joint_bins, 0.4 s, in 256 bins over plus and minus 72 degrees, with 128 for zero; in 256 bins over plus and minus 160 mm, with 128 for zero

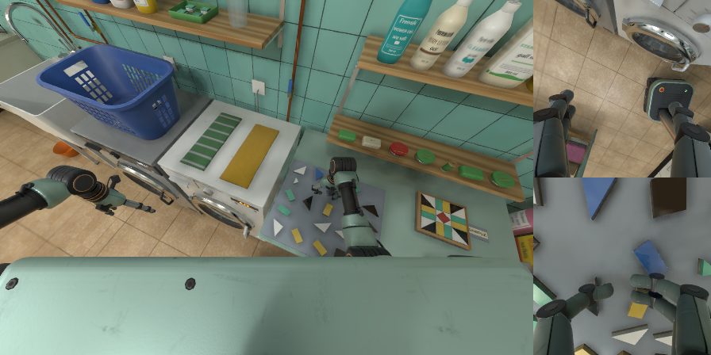R joints 8 4 85 4 -93 102, 463 -265 46, -1 0 -100, -21 -98 0, 20, tips 0 -19 130, 12 18 131, -12 18 131. L joints -30 80 103 73 -64 104, 346 512 156, 0 0 -100, 0 -100 0, 126, tips 0 75 145, 12 -74 147, -12 -74 147. Torso joints 856. Base. Camera 120 2 801, 50 0 -87, 0 -100 0

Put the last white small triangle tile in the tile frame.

147 111 101 112 136 145 40 128 128 128 128 128 128 128 128 128 128 128 128 128 128 128 255 128 128 128 128 128 128 128 128 128 128 128 128 128
